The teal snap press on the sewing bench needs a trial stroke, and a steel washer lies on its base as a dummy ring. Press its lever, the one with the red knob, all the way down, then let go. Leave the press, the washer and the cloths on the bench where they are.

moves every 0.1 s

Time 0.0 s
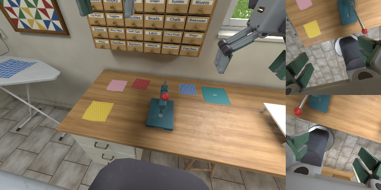C544 R559540312500600500598500479112e635528263 L475518347501600500598499480112e395507307

R500499499500500500460 L500499499
R494502503500500500460e497495502
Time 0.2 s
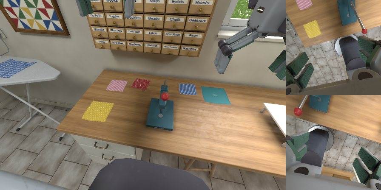C544 R559541312500600500598500479110e635528263 L475518347501600500598499480112e395507307

R485507510500500500460e492487505
R474513517500500500460e486480509
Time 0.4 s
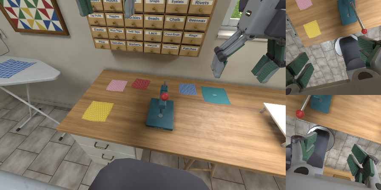C544 R555543315500600500598500479076e633525264 L475518347501600500598499480112e395507307

R466518523500500500460e480477514
R462521526501500500460e476484522
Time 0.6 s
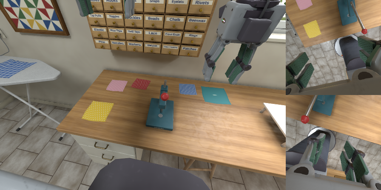C544 R550546319500600499598500479050e629520267 L475518347501600500598499480112e395507307

R462521527501500500460e474493528
R462522527501500500470e472498531
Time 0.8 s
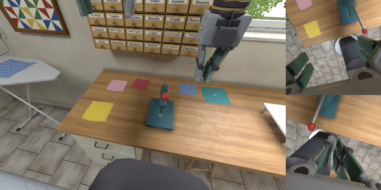C544 R540552326501600500598499480005e624518272 L475518347501600500598499480112e395507307

R463522527e471501531 L500498498
R464521525e471503529
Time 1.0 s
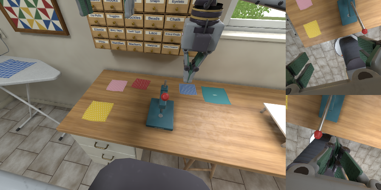C544 R532557332501600500598499480000e618518279 L475518347501600500598499480112e395507307

R467519523e472504526
R473515519
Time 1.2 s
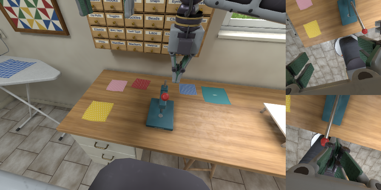C544 R526561337501600500598499480000e612518284 L475518347501600500598499480112e395507307

R480511514
R488506507
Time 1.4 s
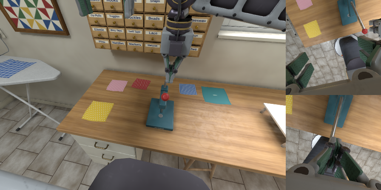C544 R522564339501600500598499480000e608519287 L475518347501600500598499480112e395507307

R496502502
hold
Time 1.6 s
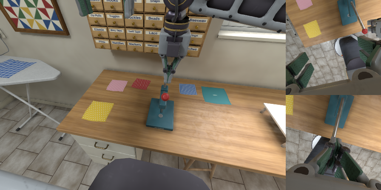C544 R521564340501600500598499480000e606519288 L475518347501600500598499480112e395507307

hold
hold
